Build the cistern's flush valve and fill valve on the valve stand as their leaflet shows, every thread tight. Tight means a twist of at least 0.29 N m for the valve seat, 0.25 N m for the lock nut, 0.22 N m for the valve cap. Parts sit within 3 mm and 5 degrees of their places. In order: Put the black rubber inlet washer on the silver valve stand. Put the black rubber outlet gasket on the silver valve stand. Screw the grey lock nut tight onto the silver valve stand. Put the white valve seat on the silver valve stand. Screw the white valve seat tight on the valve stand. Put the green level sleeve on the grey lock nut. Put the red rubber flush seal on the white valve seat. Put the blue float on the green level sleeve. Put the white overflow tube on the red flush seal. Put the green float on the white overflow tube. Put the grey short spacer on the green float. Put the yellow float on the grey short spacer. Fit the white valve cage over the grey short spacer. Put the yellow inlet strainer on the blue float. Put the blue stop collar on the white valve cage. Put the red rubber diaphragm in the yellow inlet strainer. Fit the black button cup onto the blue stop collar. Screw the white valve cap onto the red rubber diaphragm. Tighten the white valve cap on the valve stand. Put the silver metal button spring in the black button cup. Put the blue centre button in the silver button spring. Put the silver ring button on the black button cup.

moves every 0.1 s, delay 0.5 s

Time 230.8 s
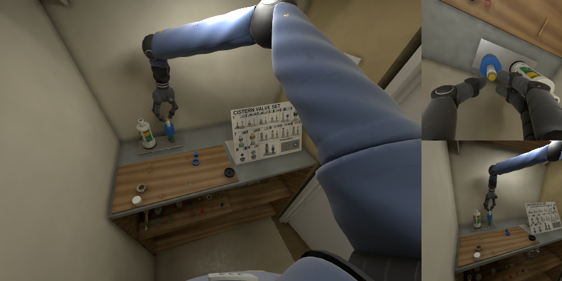C544 R442633429489599503417493444018t500479677i515520679m485519678e545519376

R500490499
R500495499
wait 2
R502494495
R506489491
R512491483501499499500
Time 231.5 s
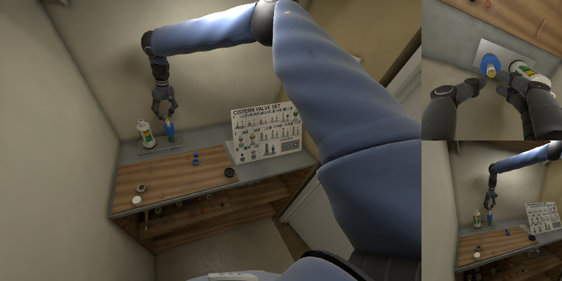C544 R442630430489599503417493444018t500479676i515520679m485519678e545517376

R517499475e521495500
R524508466e530499501
R528515461500499499500
R530520461
R530522463499499498500
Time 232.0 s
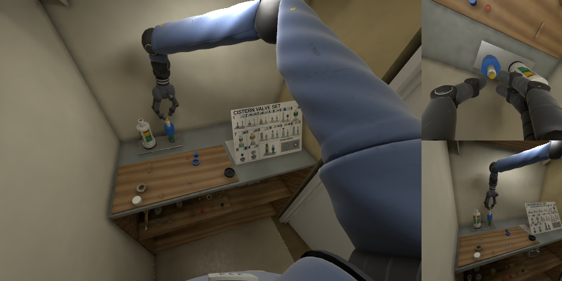C544 R444627427490599503417493444018t500479676i515520679m485519678e547516376

R530526465499499498500
R528529466e524514502
R529531468500499499500e523514501
R530532470500499498500
R528535472
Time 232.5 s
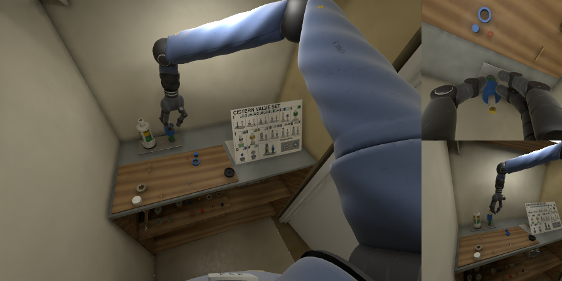C544 R458634410491599504418495443018t500479676i515520679m485519678e563515376

R524537475500499499500
R518537482500499499500e510522503
R512535488
R505525493
R502517496
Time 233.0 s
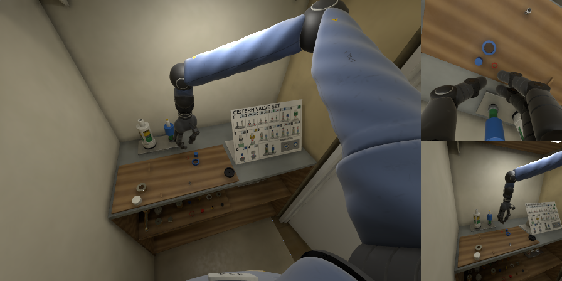C544 R474651393494600505419498441018t500479676i515520679m485519678e577522377

R500507499
hold
hold
hold
Rt500496502i500503501m500504501
